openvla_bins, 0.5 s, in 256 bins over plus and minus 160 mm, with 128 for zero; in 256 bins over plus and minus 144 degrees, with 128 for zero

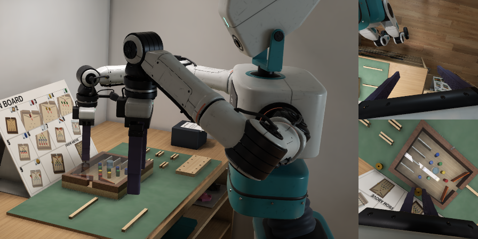R -301 114 1924, -7 96 27, 13 28 -95, 24. L -86 112 1211, -7 96 27, -2 27 -96, 128. Base. Camera 733, 7 -96 -27

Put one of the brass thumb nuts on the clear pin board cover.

128 131 128 128 128 128 0 128 128 128 128 128 128 255 128 128 128
